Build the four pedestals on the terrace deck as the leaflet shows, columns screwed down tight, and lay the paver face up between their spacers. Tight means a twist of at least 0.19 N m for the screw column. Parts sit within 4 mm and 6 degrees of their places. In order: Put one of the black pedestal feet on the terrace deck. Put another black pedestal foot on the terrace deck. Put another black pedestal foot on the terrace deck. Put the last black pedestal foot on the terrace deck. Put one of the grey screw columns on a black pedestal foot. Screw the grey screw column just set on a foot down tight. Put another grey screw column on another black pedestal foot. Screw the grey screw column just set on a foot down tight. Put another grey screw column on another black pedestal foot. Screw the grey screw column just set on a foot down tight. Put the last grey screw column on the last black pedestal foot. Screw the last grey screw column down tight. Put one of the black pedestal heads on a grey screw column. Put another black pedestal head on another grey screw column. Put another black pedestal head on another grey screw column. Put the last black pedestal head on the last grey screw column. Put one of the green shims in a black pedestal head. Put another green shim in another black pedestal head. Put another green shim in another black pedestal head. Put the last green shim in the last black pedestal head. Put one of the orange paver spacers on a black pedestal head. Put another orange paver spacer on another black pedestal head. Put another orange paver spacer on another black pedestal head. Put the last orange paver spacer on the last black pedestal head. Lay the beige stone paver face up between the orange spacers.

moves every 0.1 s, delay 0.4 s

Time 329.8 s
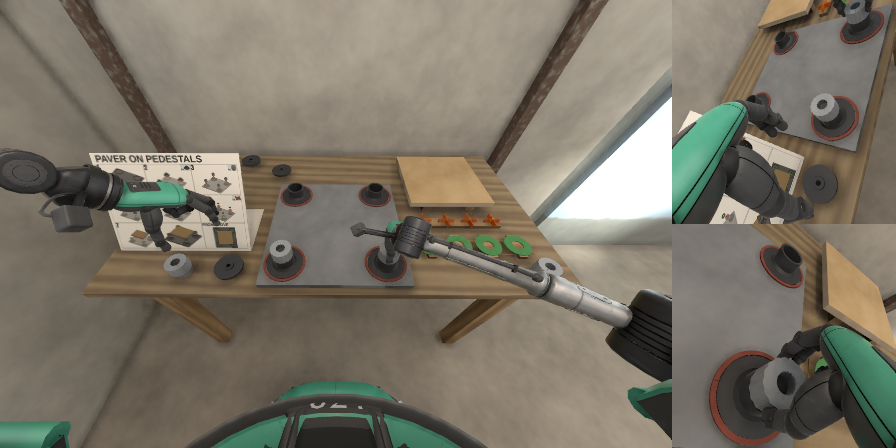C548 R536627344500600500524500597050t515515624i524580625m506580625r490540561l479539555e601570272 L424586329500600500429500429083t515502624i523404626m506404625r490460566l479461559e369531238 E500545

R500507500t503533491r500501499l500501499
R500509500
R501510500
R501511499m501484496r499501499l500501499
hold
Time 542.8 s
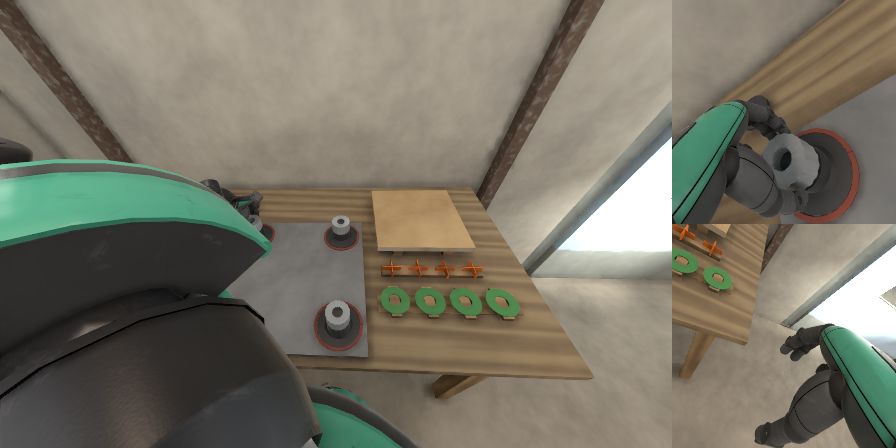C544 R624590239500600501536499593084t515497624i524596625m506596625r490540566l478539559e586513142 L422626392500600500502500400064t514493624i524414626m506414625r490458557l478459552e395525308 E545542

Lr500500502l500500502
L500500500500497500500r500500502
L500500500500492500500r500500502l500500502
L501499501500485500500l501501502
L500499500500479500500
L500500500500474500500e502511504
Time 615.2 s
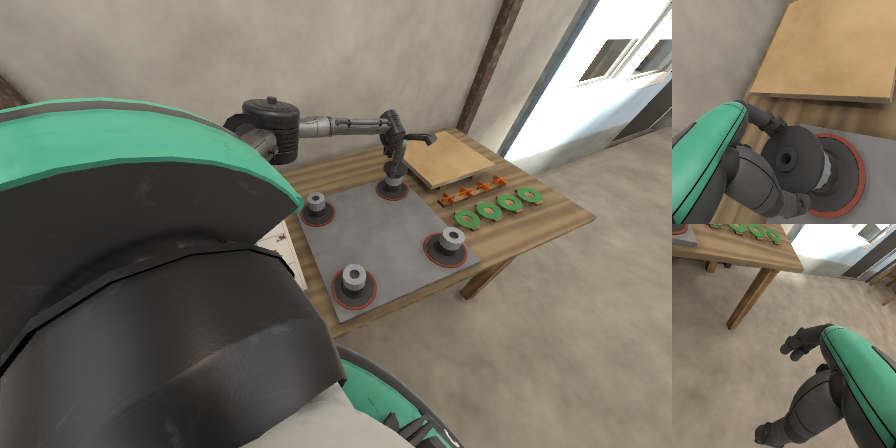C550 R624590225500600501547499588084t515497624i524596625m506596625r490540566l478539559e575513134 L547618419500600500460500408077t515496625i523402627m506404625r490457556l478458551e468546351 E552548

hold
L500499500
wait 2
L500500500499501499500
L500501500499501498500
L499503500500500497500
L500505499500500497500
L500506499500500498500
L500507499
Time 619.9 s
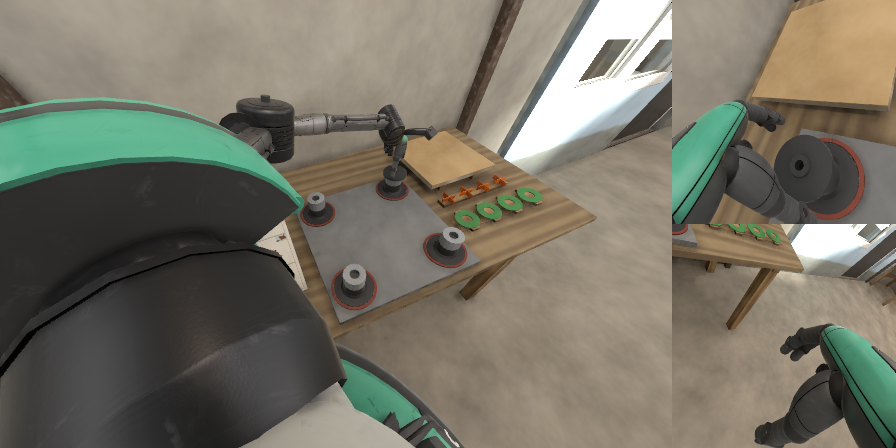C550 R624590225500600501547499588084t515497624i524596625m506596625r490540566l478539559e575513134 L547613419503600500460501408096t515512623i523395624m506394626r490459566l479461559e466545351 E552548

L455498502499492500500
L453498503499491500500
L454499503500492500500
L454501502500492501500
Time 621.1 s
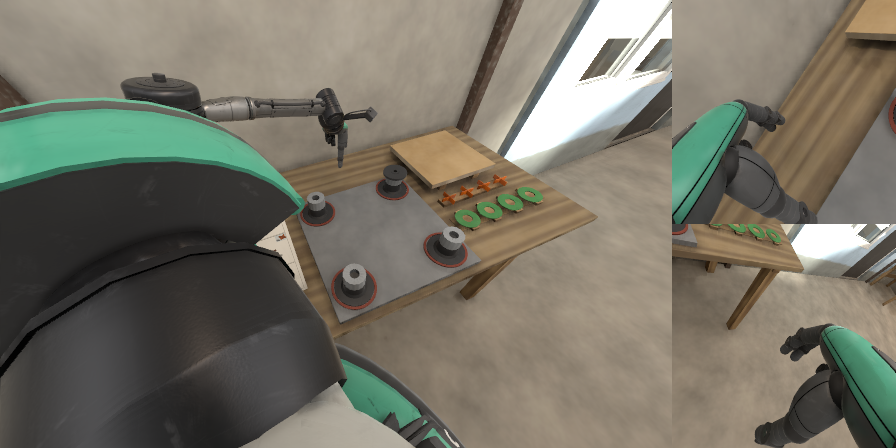C550 R624590225500600501547499588084t515497624i524596625m506596625r490540566l478539559e575513134 L497604422500600501491501400096t515512623i523395624m506394626r490459566l479461559e432534345 E552548

L454501501500491501500
L453501501500491501500
L453500501500492500500e485495487
L453500502500492500500
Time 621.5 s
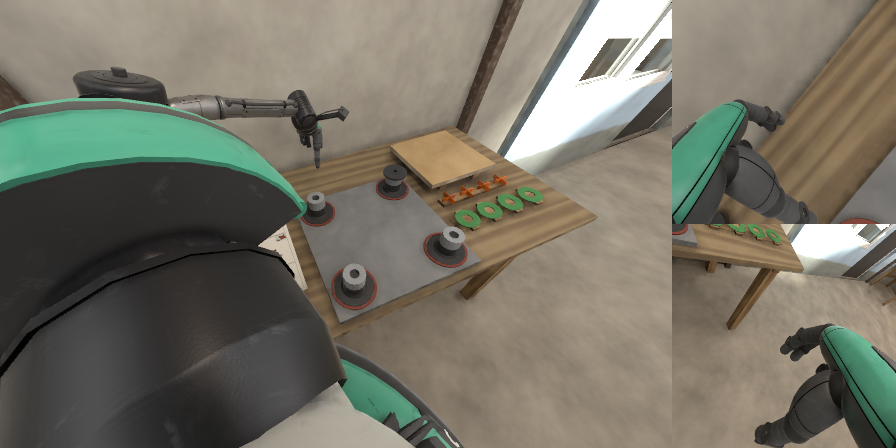C550 R624590225500600501547499588084t515497624i524596625m506596625r490540566l478539559e575513134 L477604423500600500503500400096t515512623i523395624m506394626r490459566l479461559e423530339 E552548

L454500502500491500500
L455499503500491500500
L455499502500492500500
L455499500500492500500
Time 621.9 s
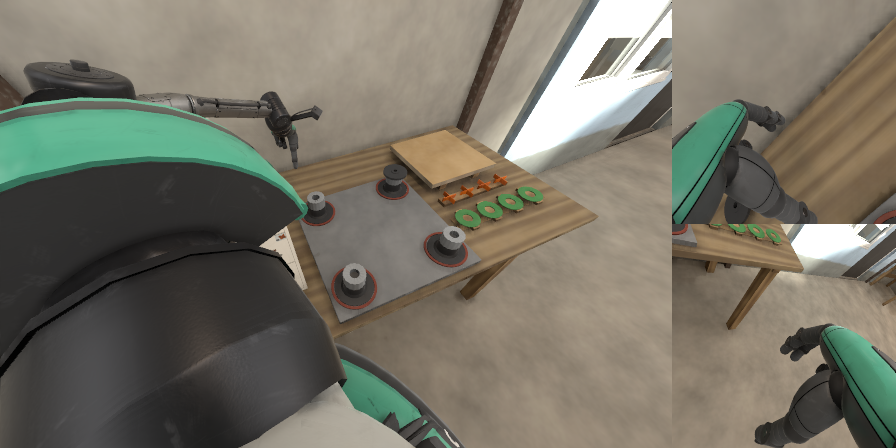C550 R624589225500600501547499588084t515497624i524596625m506596625r490540566l478539559e574512134 L457604424500600500516500401096t515512623i523395624m506394626r490459566l479461559e416526334 E552548

L454500501500491500500e492499492
L454502501500491500500
L455501502500491500500
L454502501499492501500
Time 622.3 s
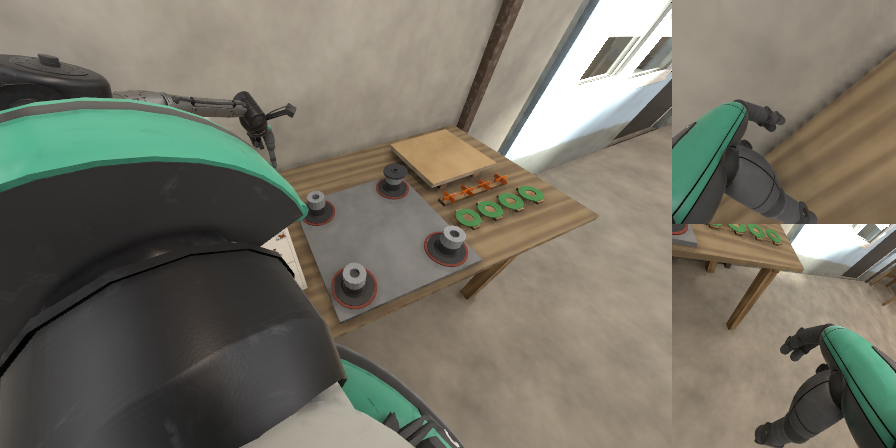C550 R624589225500600501547499588084t515497624i524596625m506596625r490540566l478539559e574512134 L437604425500600500528500404096t515512623i523395624m506394626r490459566l479461559e412524329 E552548

L456500503500492501500
L458502502501492500500
L465510501500493500500
L472519500500495501500
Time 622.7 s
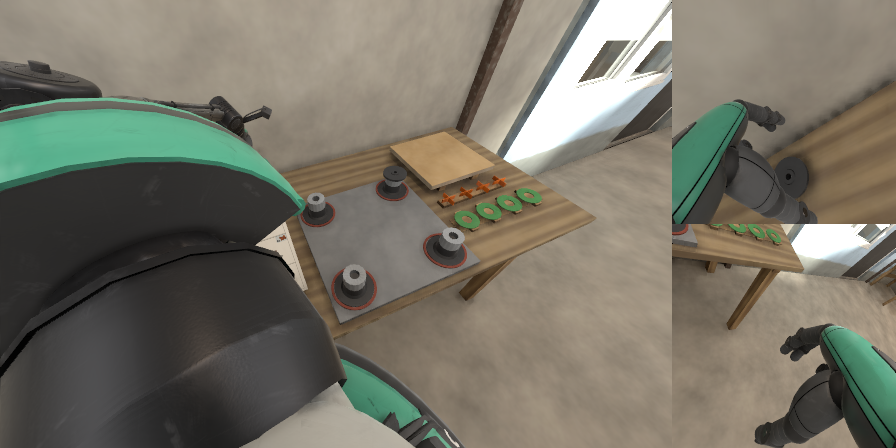C550 R624591226500600501547499588084t515497624i524596625m506596625r490540566l478539559e575513134 L418606426500600500541500409096t515512623i523395624m506394626r490459566l479461559e409524327 E552548

L484530500500497501500
L492537500
L498538501
L500535502
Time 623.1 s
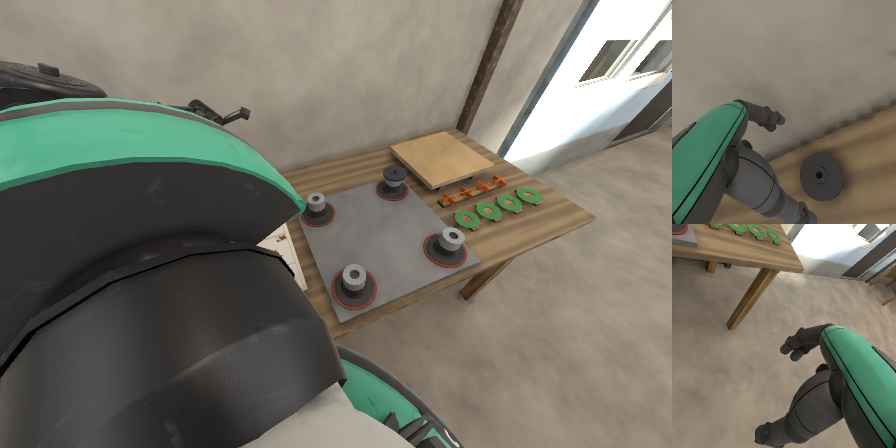C550 R624591225500600501547499588084t515497624i524596625m506596625r490540566l478539559e575513134 L402609427500600500550499414096t515512623i523395624m506394626r490459566l479461559e409525327 E552548

L501529501
L501522500
L499514500
L499508500
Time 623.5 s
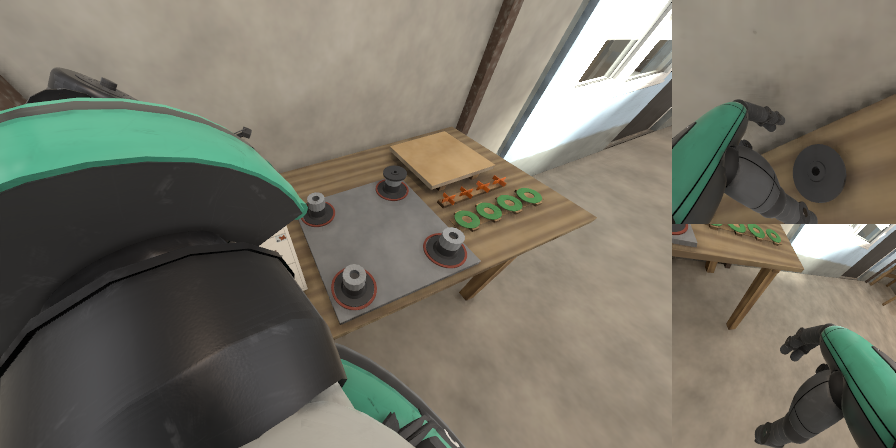C550 R624591225500600501547499588084t515497624i524596625m506596625r490540566l478539559e575513134 L398624427500600500552500414096t515512623i523395624m506394626r490459566l479461559e415529333 E552548

L499504500
hold
hold
hold
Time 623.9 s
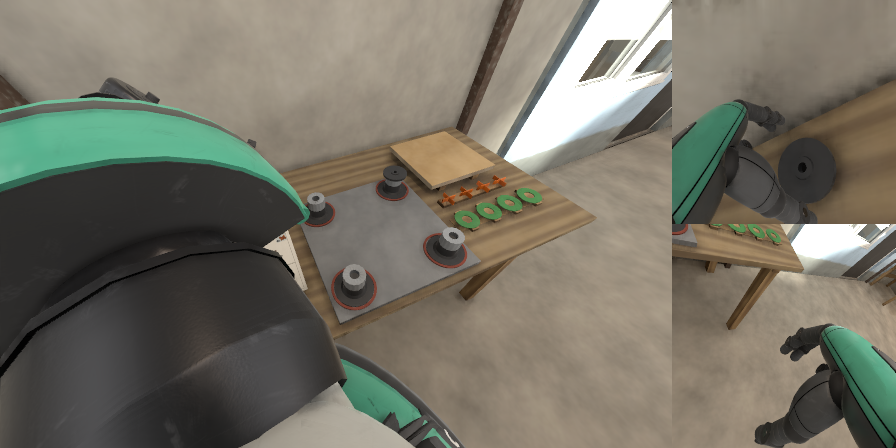C550 R624590225500600501547499588084t515497624i524596625m506596625r490540566l478539559e575513134 L398633427500600500552500414096t515512623i523395624m506394626r490459566l479461559e421534338 E552548

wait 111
L500501500
L500503499
L499507499
L499510499
L500513500
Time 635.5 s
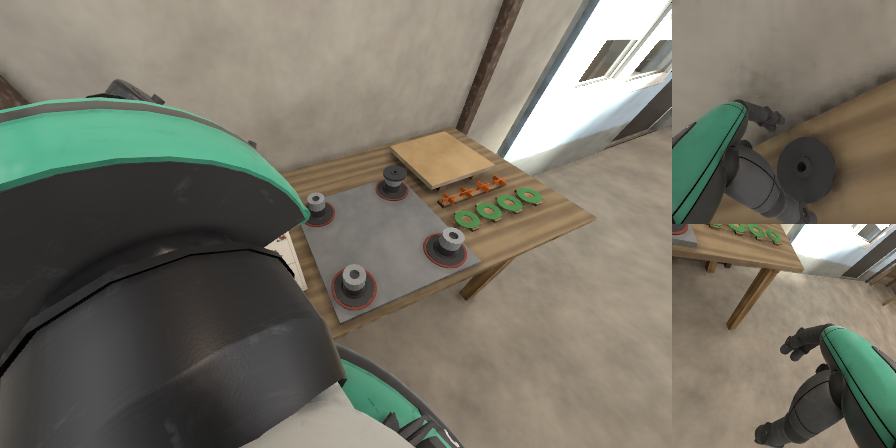C550 R624591225500600501547499588084t515497624i524596625m506596625r490540566l478539559e575513134 L398633427500600500552500414096t515512623i523395624m506394626r490459566l479461559e422535339 E552548

L501515500
L500514499
L500511500
L499507500
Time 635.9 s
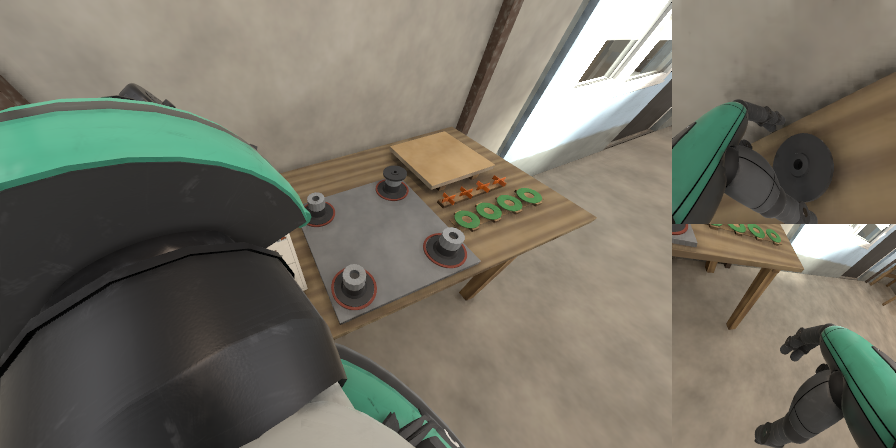C550 R624591225500600501547499588084t515497624i524596625m506596625r490540566l478539559e575513134 L398637427500600500552500414096t515512623i523395624m506394626r490459566l479461559e424537340 E552548

L500505500
hold
hold
hold
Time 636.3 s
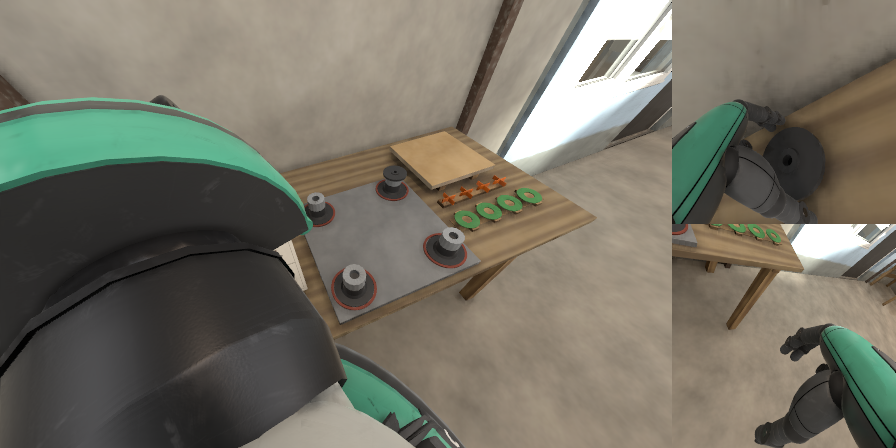C550 R624591225500600501547499588084t515497624i524596625m506596625r490540566l478539559e575513134 L398642426500600500552500414096t515512623i523395624m506394626r490459566l479461559e428541341 E552548

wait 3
Lt500490502i500507501m500504500
Lm500505500
Lt500491501i500506501
Lt500495500i500505500m500504500
Lt500496500m500504500
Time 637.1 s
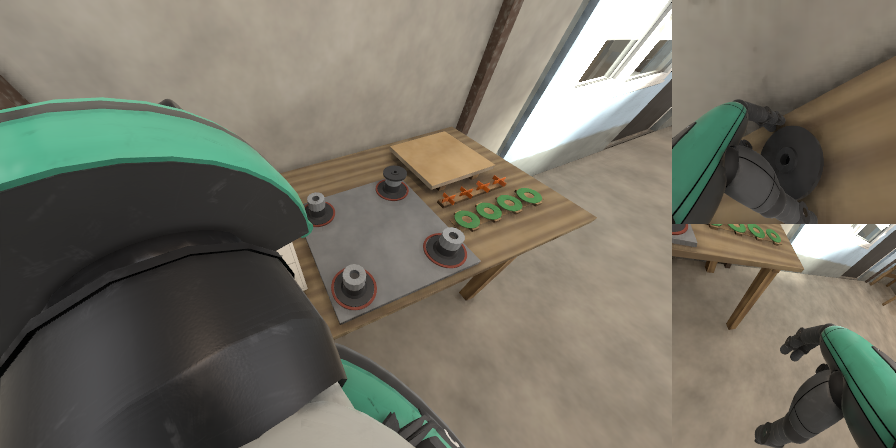C550 R624591225500600501547499588084t515497624i524596625m506596625r490540566l478539559e575513134 L398643427500600500552500414096t515512623i523395624m506394626r490459566l479461559e429542342 E552548

Lt499496500i500503500m500504500
Lt499495500i500504500m500504500
Lt499500500i501500500m500504500
Lt500501500m500504500
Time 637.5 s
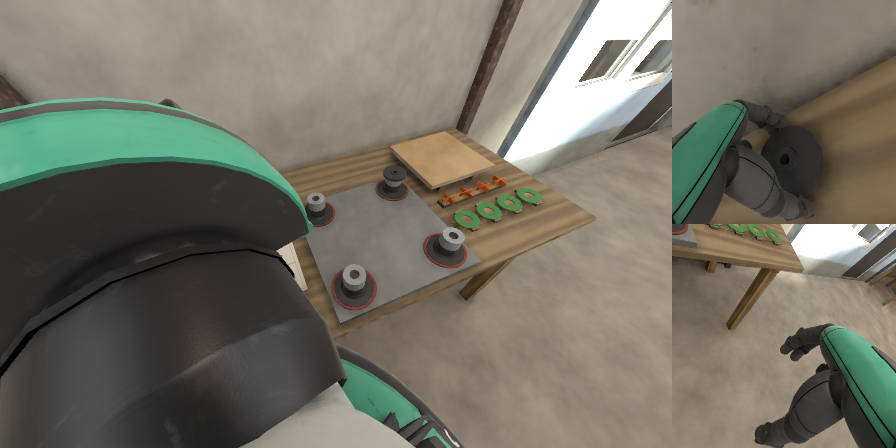C550 R624591225500600501547499588084t515497624i524596625m506596625r490540566l478539559e575513134 L398643427500600500552500414085t516501625i523403626m506399626r490459566l479461559e429542342 E552548

Li500499500m500505500
Lt501497500i500501500m500500499
Lt501490501i499504501m500502500r500500499l500500499
Lt500484501i499507501m500504500r500500497l500500497
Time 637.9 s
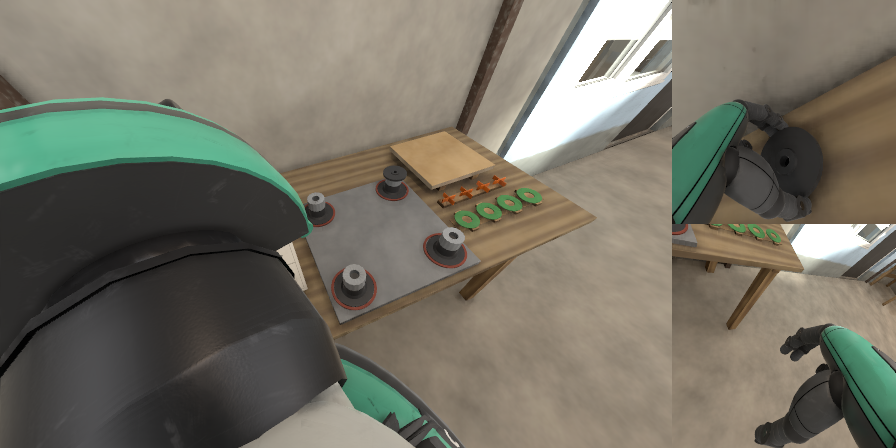C550 R624591225500600501547499588084t515497624i524596625m506596625r490540566l478539559e575513134 L398643426500600500552500414079t514499624i524406625m506404626r490459566l479461559e429542342 E552548

Lt500485500i499508500m500507500
Lt500486500i500508500m500508500r500500497l501500497
Lr500500497l501499498
Ll501499498
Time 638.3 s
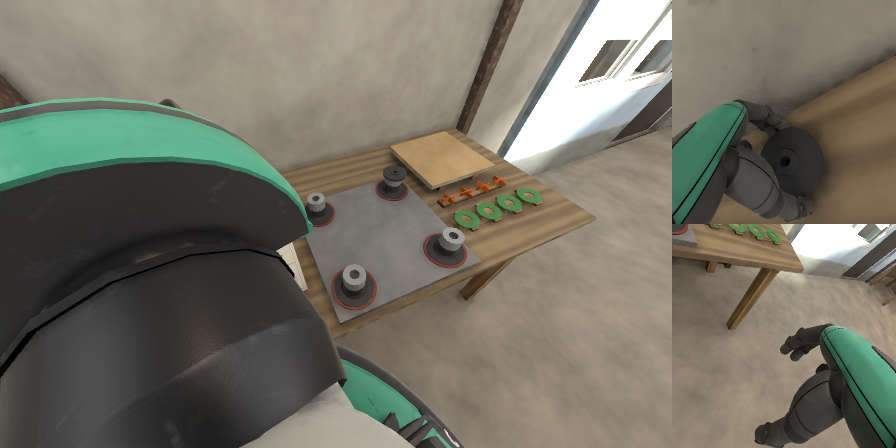C550 R624591225500600501547499588084t515497624i524596625m506596625r490540566l478539559e575513134 L398643426500600500552500414078t515499624i524406626m506405625r490459566l479461559e429542342 E552548

Lr500500497l500500498
hold
Lr500499497l500500498
hold
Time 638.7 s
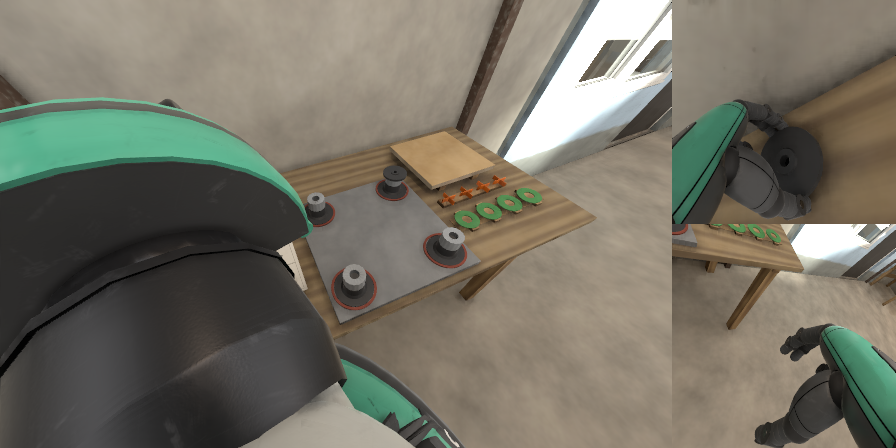C550 R624591225500600501547499588084t515497624i524596625m506596625r490540566l478539559e575513134 L398643426500600500552500414076t515497625i524406625m506406625r490459561l479460555e429542342 E552548

hold
L500497500t500486500r499499498l500499499
L500493500
L499487499
L499481499r500499499l500499499
L501475498
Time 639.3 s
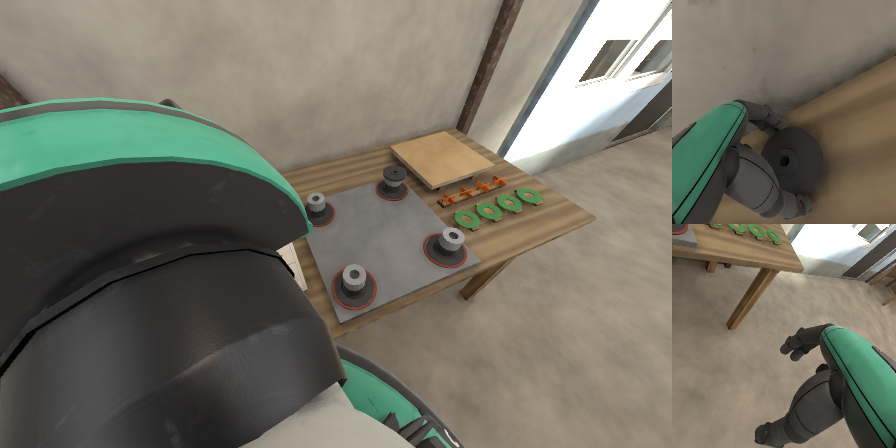C550 R624591225500600501547499588084t515497624i524596625m506596625r490540566l478539559e575513134 L398643426500600500552500414076t515497625i524406625m506406625r491459558l479460552e429542342 E552548

L505469497
L509463495
L511459493
L512457492
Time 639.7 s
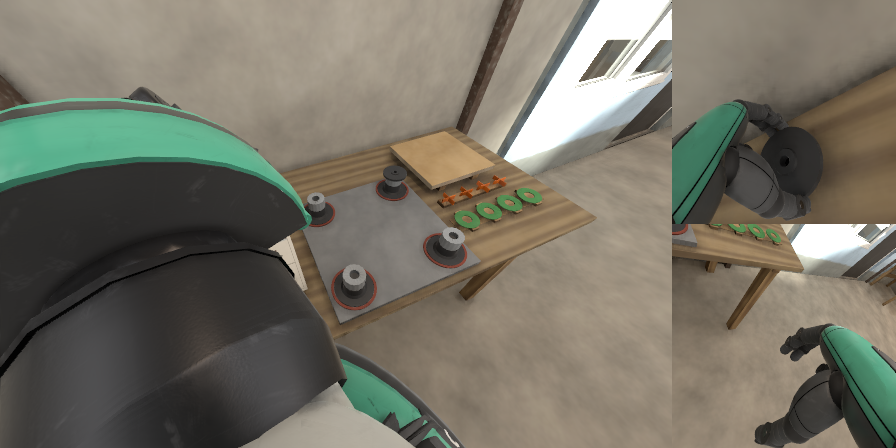C550 R624591225500600501547499588084t515497624i524596625m506596625r490540566l478539559e575513134 L398637426499600500552500414076t514498624i524406625m506406625r490458556l478459551e425538340 E552548

L514458491e482479479
L517462492500502499500
L520468492499505499500
L526475492499509499500
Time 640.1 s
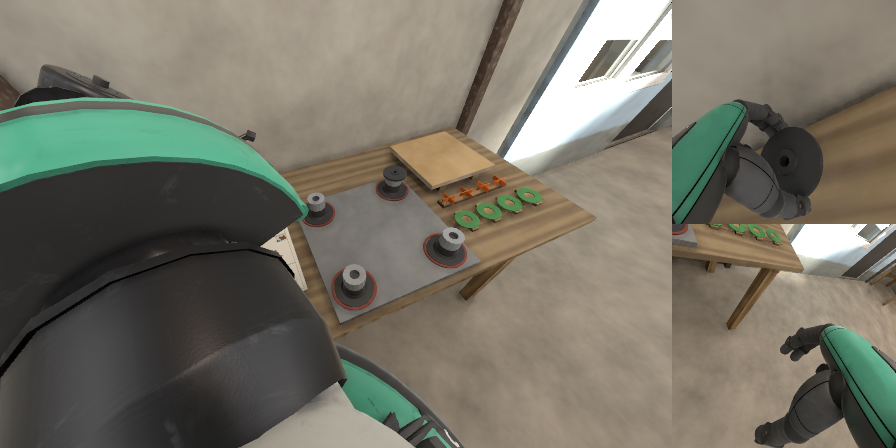C550 R624591225500600501547499588084t515497624i524596625m506596625r490540566l478539559e575513134 L402621424499600500552501415076t514498624i524407625m506406625r490457556l478458551e414528332 E552548

L532481493499511500500
L537488494499514500500
L541493495499516500500
L543495495500517499500
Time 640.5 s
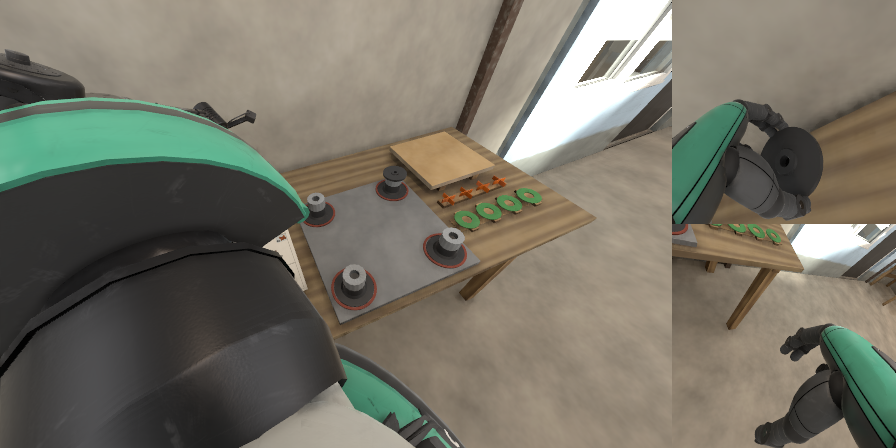C550 R624591225500600501547499588084t515497624i524596625m506596625r490540566l478539559e575513134 L409606421500600500548501412076t514498624i524407625m506406625r490457556l478458551e407521324 E552548

L544496494500517499500
L543496494500517500500
L543496495500518500500
L543495495500518499500
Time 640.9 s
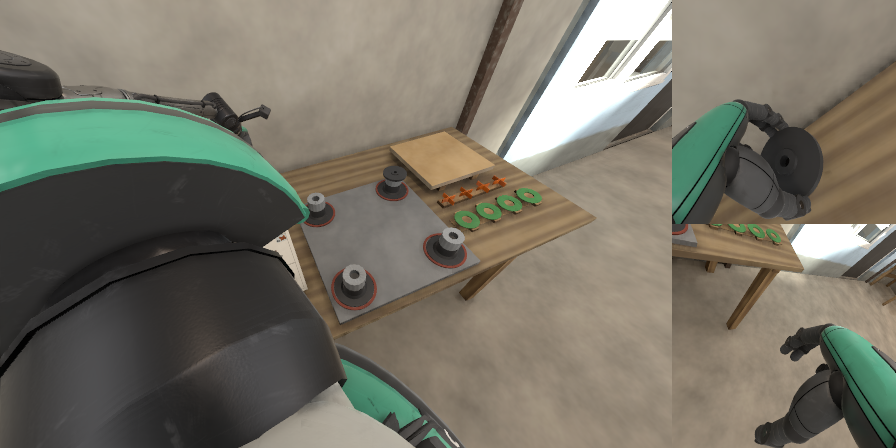C550 R624591225500600501547499588084t515497624i524596625m506596625r490540566l478539559e575513134 L426601418499600500528500404076t514498624i524407625m506406625r490457556l478458551e406518321 E552548

L542495495499517499500
L543495495500517500500
L544494496500517500500
L544494496500517500500
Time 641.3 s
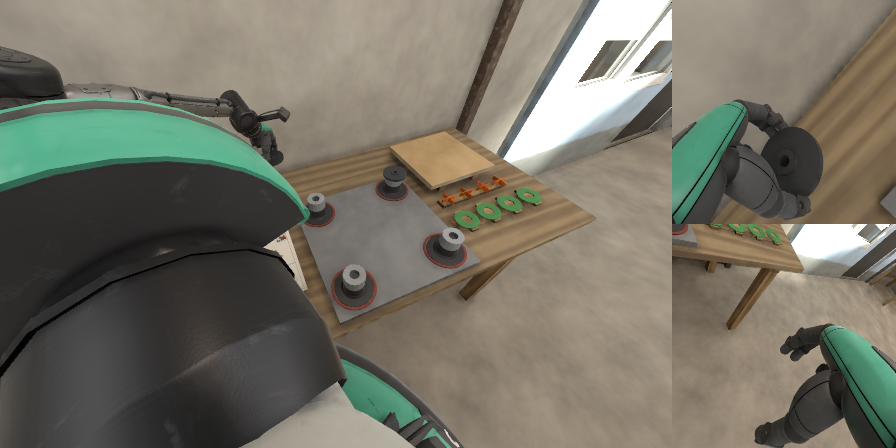C550 R624591225500600501547499588084t515497624i524596625m506596625r490540566l478539559e575513134 L444599416499600500503501400076t514498624i524407625m506406625r490457556l478458551e406518322 E552548

L545494495500517499500
L545494494500517499500
L544493493500517500500e509511512
L543494491500516500500
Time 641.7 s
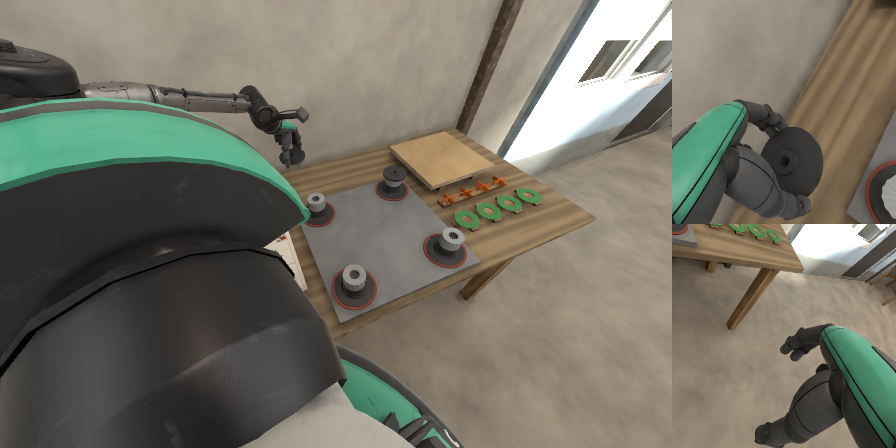C550 R624591225500600501547499588084t515497624i524596625m506596625r490540566l478539559e575513134 L462597414499600500477500403076t514498624i524407625m506406625r490457556l478458551e408519325 E552548

L542496488500515499500
L540500483500514500500
L538500479500513500500
L537502477500513499500
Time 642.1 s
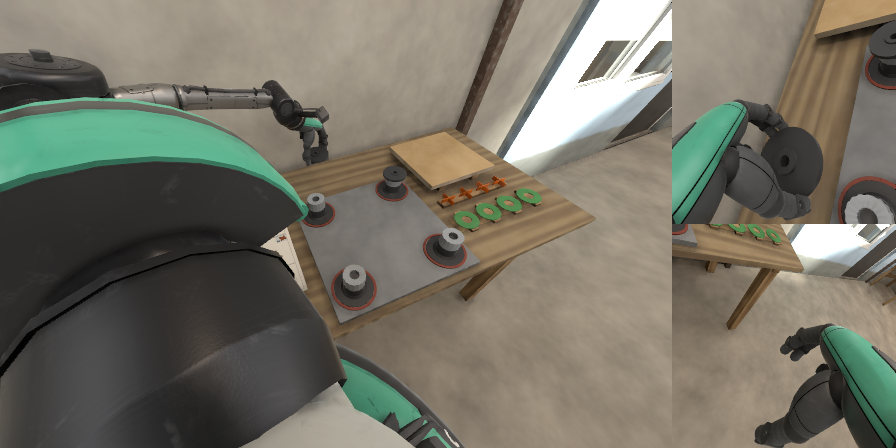C550 R624591226500600501547499588084t515497624i524596625m506596625r490540566l478539559e575514134 L482595411500600500454500411076t514498624i524407625m506406625r490457556l478458551e412523330 E552548

L536503476500512499500
L536505475500512500500
L536506474499512500500
L537505473499512500500
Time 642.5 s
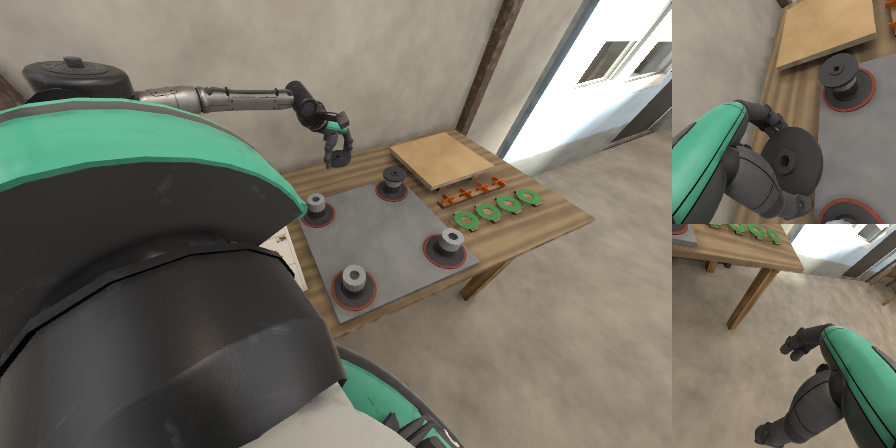C550 R624591226500600501547499588084t515497624i524596625m506596625r490540566l478539559e575514134 L499595403500600500437500423076t514498624i524407625m506406625r490457556l478458551e417526334 E552548

L537504473500512500500
L537504473500512499500
L537504473500512499500
L537504474500512500500
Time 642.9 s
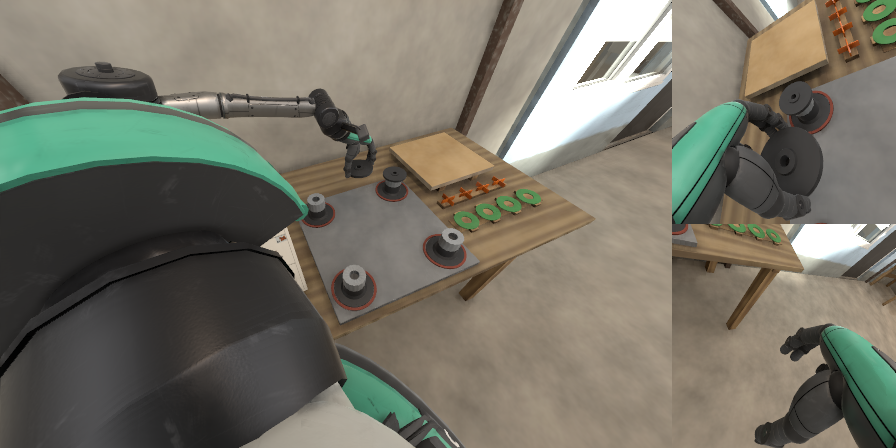C550 R624591226500600501547499588084t515497624i524596625m506596625r490540566l478539559e575514134 L514597392500600500424500435076t514498624i524407625m506406625r490457556l478458551e421529338 E552548

L538504475500511500500
L538504475500511500500
L538504475500512500500
L538503474500512499500
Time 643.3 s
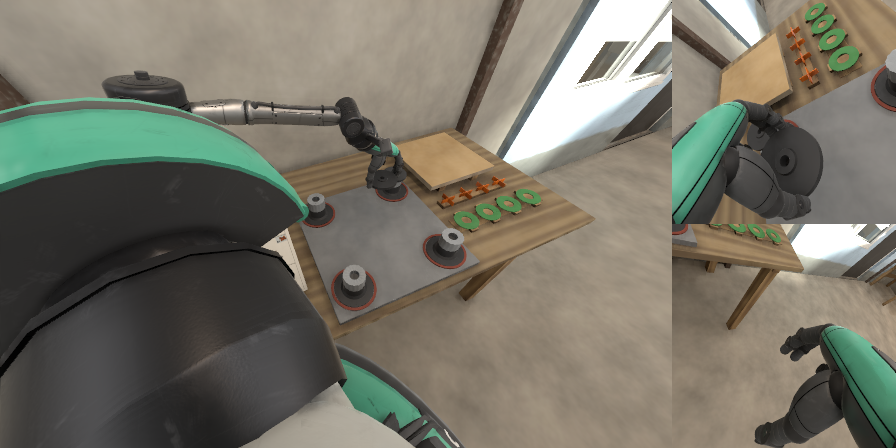C550 R624591226500600501547499588084t515497624i524596625m506596625r490540566l478539559e575514134 L530599380500600500413500450076t514498624i524407625m506406625r490457556l478458551e428532343 E552548

L538502474500512499500
L537502474500512500500
L536503474500512500500
L536504474500512499500
